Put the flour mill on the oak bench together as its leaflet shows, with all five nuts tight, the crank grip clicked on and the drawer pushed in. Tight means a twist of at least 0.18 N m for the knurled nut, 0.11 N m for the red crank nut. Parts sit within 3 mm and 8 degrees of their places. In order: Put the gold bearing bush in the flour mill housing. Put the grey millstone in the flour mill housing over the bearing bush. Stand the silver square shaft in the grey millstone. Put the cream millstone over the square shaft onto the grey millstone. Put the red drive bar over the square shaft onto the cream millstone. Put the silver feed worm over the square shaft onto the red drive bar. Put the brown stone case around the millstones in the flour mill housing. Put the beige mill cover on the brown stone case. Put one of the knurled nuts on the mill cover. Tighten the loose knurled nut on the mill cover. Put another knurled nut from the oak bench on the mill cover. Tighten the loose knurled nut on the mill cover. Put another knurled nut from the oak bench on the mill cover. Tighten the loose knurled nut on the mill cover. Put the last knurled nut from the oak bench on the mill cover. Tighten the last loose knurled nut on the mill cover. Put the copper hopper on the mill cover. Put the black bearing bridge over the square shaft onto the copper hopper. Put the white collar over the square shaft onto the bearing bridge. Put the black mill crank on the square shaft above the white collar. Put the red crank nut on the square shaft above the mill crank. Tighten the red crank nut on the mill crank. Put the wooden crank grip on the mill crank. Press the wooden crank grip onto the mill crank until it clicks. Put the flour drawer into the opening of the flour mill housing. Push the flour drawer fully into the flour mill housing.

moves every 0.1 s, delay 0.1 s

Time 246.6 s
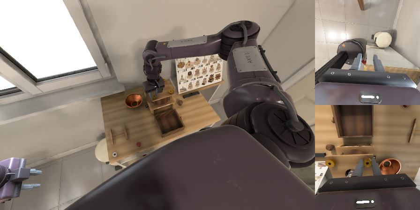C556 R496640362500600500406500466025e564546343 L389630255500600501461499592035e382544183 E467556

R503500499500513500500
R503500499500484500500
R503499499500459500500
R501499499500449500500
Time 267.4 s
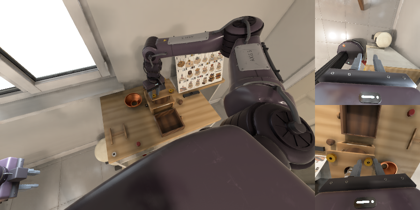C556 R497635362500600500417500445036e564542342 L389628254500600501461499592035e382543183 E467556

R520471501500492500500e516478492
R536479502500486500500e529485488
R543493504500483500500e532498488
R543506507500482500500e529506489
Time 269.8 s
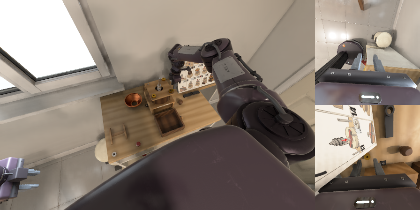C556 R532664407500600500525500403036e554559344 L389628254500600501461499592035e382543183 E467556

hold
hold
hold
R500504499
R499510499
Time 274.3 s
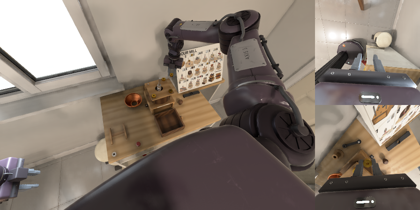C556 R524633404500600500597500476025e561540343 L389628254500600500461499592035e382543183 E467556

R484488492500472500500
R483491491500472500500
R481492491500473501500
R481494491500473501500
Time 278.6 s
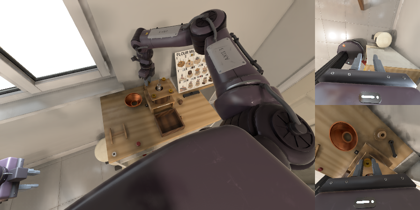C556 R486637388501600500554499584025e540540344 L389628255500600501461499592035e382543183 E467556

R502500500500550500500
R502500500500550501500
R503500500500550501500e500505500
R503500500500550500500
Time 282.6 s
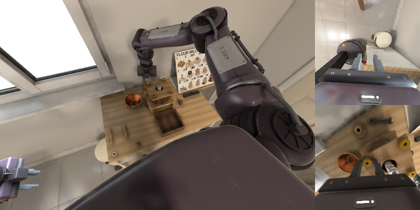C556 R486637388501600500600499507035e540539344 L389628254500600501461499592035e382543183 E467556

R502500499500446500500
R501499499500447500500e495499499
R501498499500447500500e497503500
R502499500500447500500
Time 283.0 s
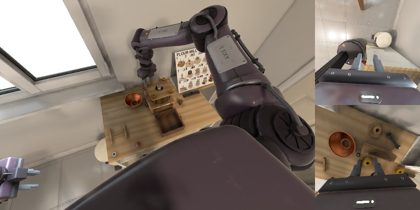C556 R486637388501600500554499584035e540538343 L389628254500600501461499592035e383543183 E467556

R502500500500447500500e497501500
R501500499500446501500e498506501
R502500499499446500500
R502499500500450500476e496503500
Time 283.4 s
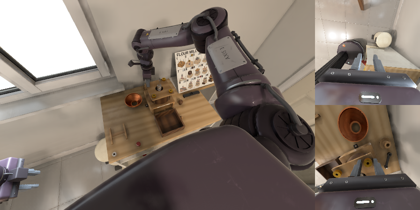C556 R486638388501600500485500599035e540539344 L389628254500600501461499592035e382543183 E467556

R500499499500466500500
R502500499500484500500
R501499499500494500500
R502499499500498500500
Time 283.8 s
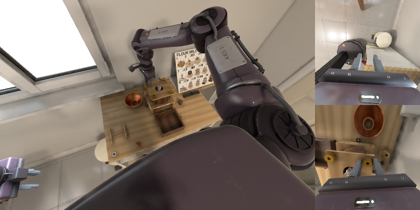C556 R486638388501600501444500583031e540539344 L389628254500600501461499592035e382543183 E467556

hold
hold
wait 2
R501499498500523500500
R501499498500546500500
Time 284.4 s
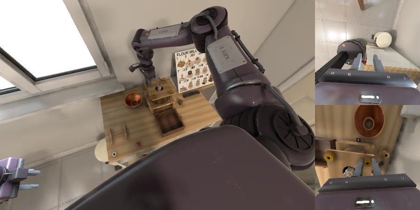C556 R486638388501600501443500582024e540539343 L389628254500600501461499592035e383543182 E467556

R501499498500553500500
R502499498500554501500
R502499499500554501500
R502499499500553500500
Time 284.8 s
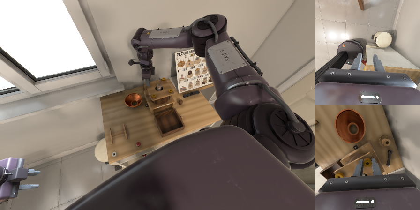C556 R486638388501600500516500599024e542543344 L389628254500600501461499592035e383543182 E467556

R502499499500553500500e496503500
R502499499500554500500
R502499499500554500500e494502500
R502499499500553500500e494499500 Le499499503
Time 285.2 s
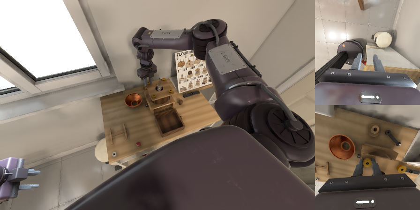C556 R486638388500600500584500555024e543546344 L389628254500600501461499592035e383543183 E467556

R502499499500553500500
R502499499500554500500e497501500
R502499499500553500500
R502499499500553500500e496499500
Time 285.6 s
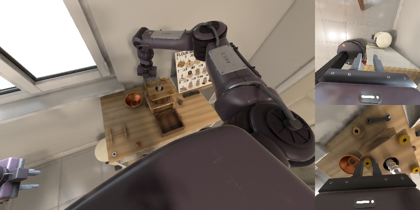C556 R486638388500600500597500476024e543546344 L389628254500600501461499592035e383544182 E467556

R502499499500554500500
R503499499500553500500e496501499
R503499499500553500500
R503499499500554500500e496500500
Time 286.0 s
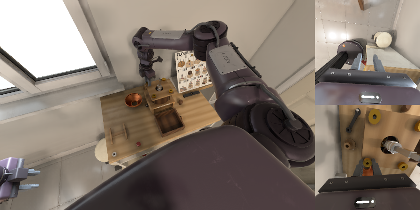C556 R486637388500600500539500408024e543546344 L389628254500600501461499592035e383543182 E467556

R503499499500554500500e495496500
R503499499500553500500
R503499499500553500500e496502500
R503499498500554500500
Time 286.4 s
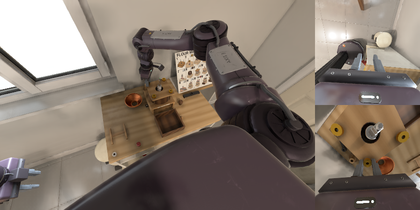C556 R486638388500600501468501405024e543547344 L389629254500600500461500592035e383544182 E467556

R503499498500553500500e494500500 Le499498503
R503499498500553500500
R503499498500553500500e495502499
R503499498499550500514e494500500
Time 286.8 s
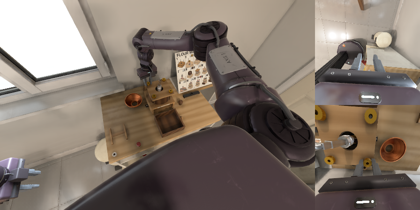C556 R486638388500600501409501459024e543547344 L389629254500600501461499592035e383544182 E467556

R502499498499534500511
R502499498500513500500
R502499498500484500500
R502499498500459500500
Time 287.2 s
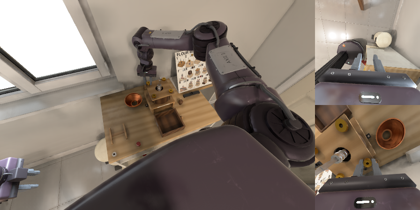C556 R486638388500600501400500506025e543546344 L389628254500600501461499592035e383543182 E467556

R501499499500447500500e492490499
R501499499500446500500
R500499499500447500500
R501500499500446500500
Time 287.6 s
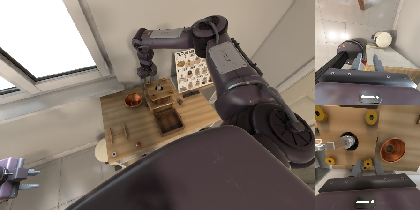C556 R486638388500600501419500441035e542543344 L389628254500600501461499592035e382543183 E467556

R501499499500446500500
R501499499500447500500
R502499499500447500500e494497499
R502499499500447500500e496503500
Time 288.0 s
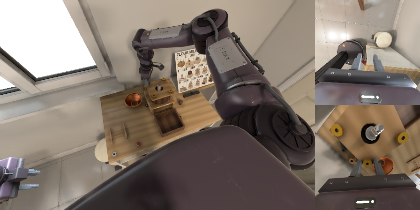C556 R486638388500600500488500401035e541539344 L389628254500600501461499592035e382543183 E467556

R501500499500447500500
R501500499500446500500e496503500
R501499499500446500500
R502500499500447500500e497502500
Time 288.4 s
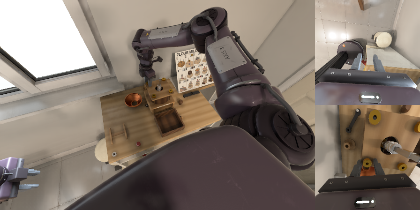C556 R486638388500600500566500425035e540539344 L389628254500600501461499592035e382543183 E467556

R501499499500447500500
R503500499500447500500e496503500
R501499499500447501500
R502499499500447500500e497503500
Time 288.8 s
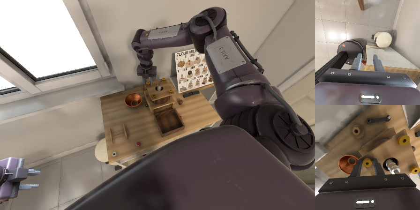C556 R486638388500600500600500497035e540539344 L389628254500600501461499592035e382544183 E467556

R501499499500446500500
R502500499500447500500e496503500
R501499499500447500500
R502499499500447500500e497502500
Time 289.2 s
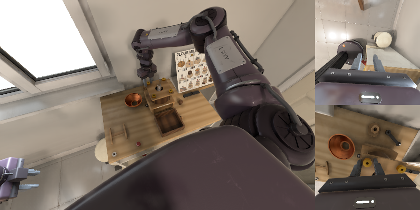C556 R486638388501600500563500578035e539539343 L389628254500600501461499592035e382543183 E467556

R501499499500446501500e497502500
R502500499500447500500e497502500
R501499499500447500500e496503500
R501499499500450500476e496503500
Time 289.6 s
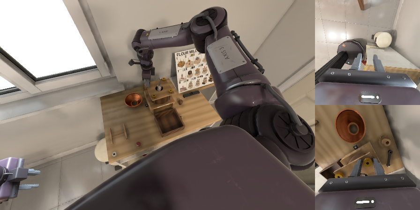C556 R486638388501600500495500600035e540539344 L389628254500600501461499592035e382543183 E467556

R502500499500465500500
R502499499500483500500
R501499499500494500500
hold
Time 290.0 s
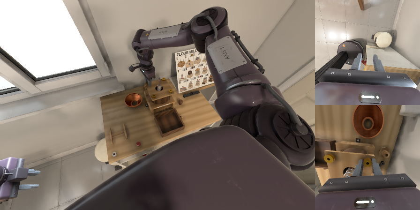C556 R486638388501600501445500583025e540539343 L389628254500600501461499592035e382543182 E467556

hold
hold
hold
R501499498500523500500
R502499498500546500500
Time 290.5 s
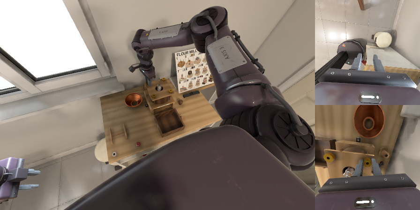C556 R486638388501600501448500585025e540539343 L389628254500600501461499592035e383544182 E467556

R502499498500554500500
R501499498500554500500
R501499499500553501500
R501499499500553501500
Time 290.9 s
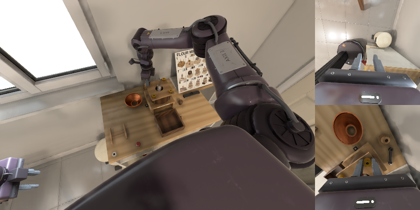C556 R486638388501600500526500597025e541543344 L389628254500600501461499592035e382544182 E467556

R501499499500554500500e497505501
R502499499500554500500e496501500
R502499499500553500500e496499500
R502499499500553500500e496499500
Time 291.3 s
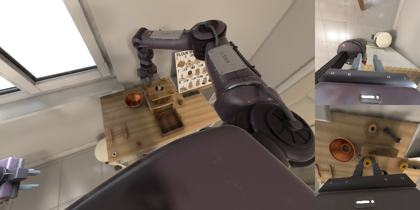C556 R486638388500600500589500546025e542546344 L389628254500600501461499592035e383544183 E467556

R502499499500554500500
R502499499500554500500e496504499
R502499499500553500500e496499500
R502499499500553500500e496498500
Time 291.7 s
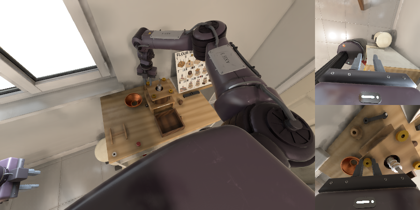C556 R486638388500600500594500466025e542546344 L389628254500600501461499592035e383543183 E467556

R502499499500554500500
R503499499500553500500e498503500
R503499499500553500500e496500500 Le499498503
R503499499500554500500e497501500
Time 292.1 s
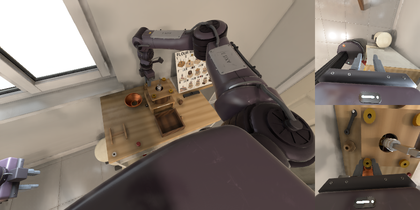C556 R486638388500600500529500404025e543546344 L389628254500600501461499592035e383543182 E467556

R503499499500554500500e497503500
R503499499500553500500e495501499
R503499499500553500500e496500500
R503499498500554500500e495499499
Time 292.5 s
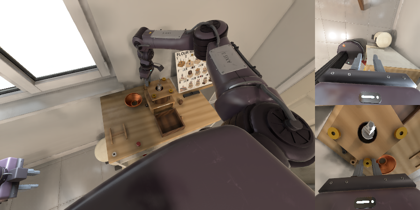C556 R486638388499600501458500409025e543546344 L389628254500600501461499592035e383543182 E467556

R503499498500554500500e495498500
R503499498500553500500 Le499495505
R503499498500553500500e496507500
R503499498500551500515 Le499502503
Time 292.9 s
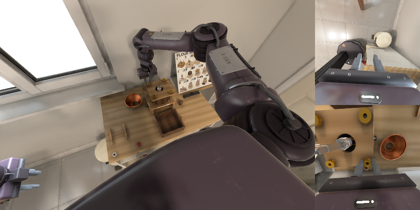C556 R486638388500600501405500469025e543547344 L389629254500600500461500592035e383542182 E467556

R503499498500535500510
hold
R501499498500483500500e493490500
R500500499500458500500e490484499
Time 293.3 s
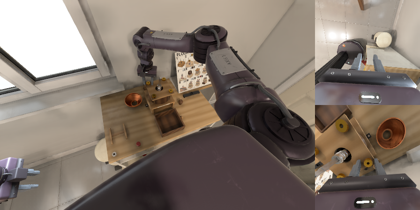C556 R486638388500600501400500506040e544549345 L389628254500600501461499592035e383543182 E467556

R500499500500448500500
R501500499500446500500
R501499499500446500500
R502499498500447500500
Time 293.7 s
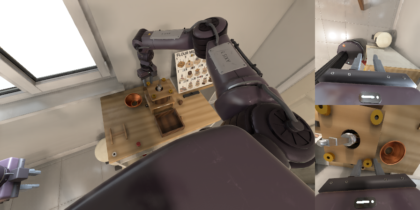C556 R486639388500600501426501433035e542544344 L389629254500600501461499592035e382543183 E467556

R501499499500447500500
R501499499500447500500
R501499499500447500500
R502500499500446500500e494499499
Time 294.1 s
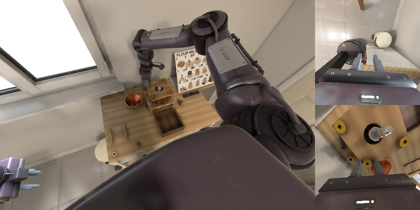C556 R486638388500600500499500400035e541541344 L389629254500600501461499592035e382543183 E467556

R501499499500446500500e496504500
R502499499500447500500
R502499499500447500500e495499499
R501500499500447500500e497504500
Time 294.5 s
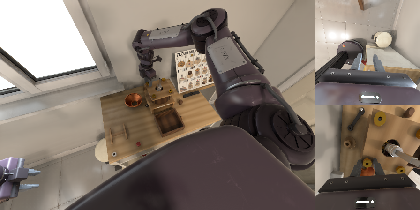C556 R486638388500600500580500439035e540539344 L389628254500600501461499592035e382543183 E467556

R501499499500447500500
R502499499500447500500e495501500
R501500499500446500500e497504500
R502500499500446500500
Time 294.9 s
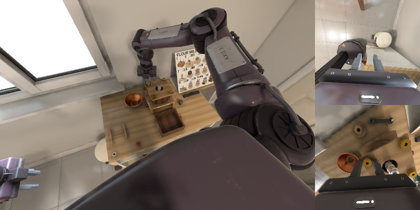C556 R486638388500600500600500507035e540539344 L389628254500600501461499592035e382543183 E467556

R502499499500447500500e497502500
R501498499500447501500
R502500499500447500500e497503500
R501500499500446500500
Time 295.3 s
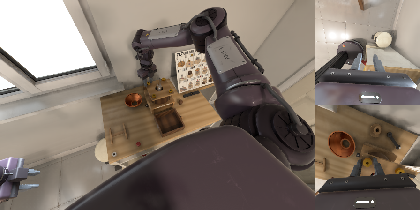C556 R486638388501600500554499584035e540539344 L389628254500600501461499592035e382543183 E467556

R501500499500447500500e497503500
R501498500500447500500e497503500
R502499499500447500500e497501500
R501499499500449500476e497501500
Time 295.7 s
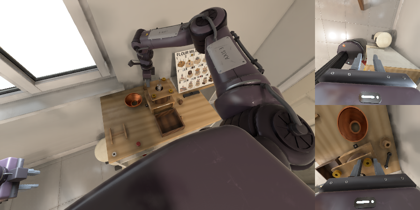C556 R486638388501600500485500599035e540539344 L389628254500600501461499592035e383543183 E467556

R502500499500465500500
R502500499500483500500
hold
R501499498499499500500
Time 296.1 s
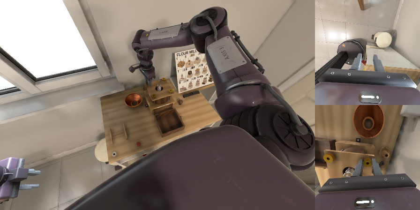C556 R486638388501600501444500583024e540539343 L389628254500600500461499592035e383543183 E467556

hold
hold
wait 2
R502499498500523500500
R502499498500546500500
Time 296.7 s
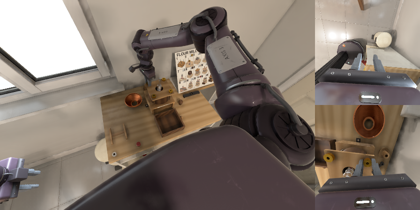C556 R486638388501600501448500585024e540539343 L389628254500600501461499592035e383543182 E467556

R502499498500553500500
R502499498500554500500
R502499499500554500500
R502499499500553500500
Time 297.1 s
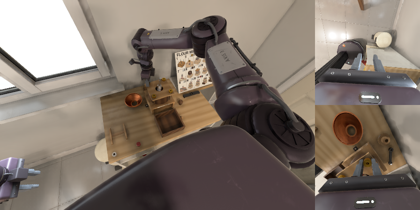C556 R486638388501600500526500596024e541544344 L389628254500600501461499592035e383543182 E467556

R502499499500553500500e496504500
R502499499500554500500
R502499499500553500500e498502501
R502499499500553500500e496500500
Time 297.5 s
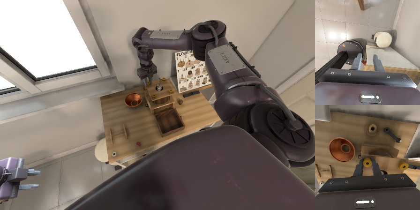C556 R486638388500600500593500537024e542546344 L389628254500600501461499592035e383543183 E467556

R502499499500554500500e496499500
R502499499500554500500e495500499
R502499499500553500500
R502499499500553500500e497503500
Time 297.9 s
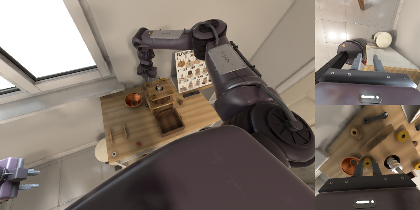C556 R486638388500600500594500466024e542545344 L389628254500600501461499592035e383543183 E467556

R502499499500553500500e496500500
R503499499500554500500e496499499
R503499499500554500500
R503499499500553500500e496502499
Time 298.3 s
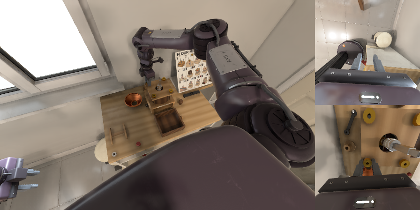C556 R486637388499600500538500408024e543545344 L389627254500600501461499592035e383542182 E467556

R503499499500553500500e495498500
R503499499500554500500e494499500 Le499497504
R503499499500554500500e495501499
R503499499500553500500e495503499
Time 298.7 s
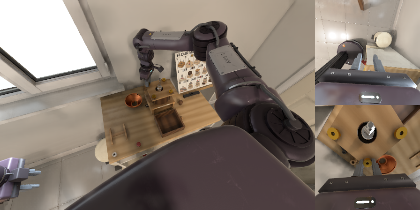C556 R486638388499600501458500409024e543546344 L389628254500600500461499592035e383542183 E467556

R503499498500553500500e496500500
R503499498500553500500 Le498497504
R503499498500554500500e495507501
R503499498500551500515 Le499501504
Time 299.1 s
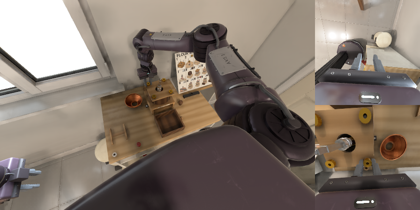C556 R486639388500600501405500469024e543548344 L389629254500600500461500592035e383543182 E467556

R502499498499534500511e494505501
hold
R502499498500483500500
R502499499500458500500
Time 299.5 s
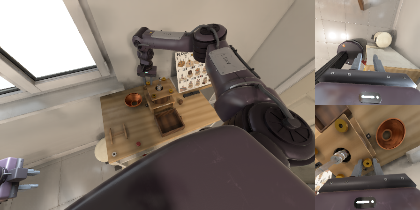C556 R486638388500600501400500505038e543548344 L389628254500600501461499592035e383544182 E467556

R501500499500448500500
R500499499500446500500e492490499
R501499499500446500500
R501499499500446500500
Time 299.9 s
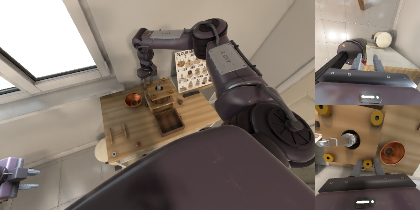C556 R486638388500600501426500433035e542545344 L389628254500600501461499592035e382543183 E467556

R501500499500446500500
R501499499500446500500e490488498
R502499499500447500500e494492499
R501499499500447500500
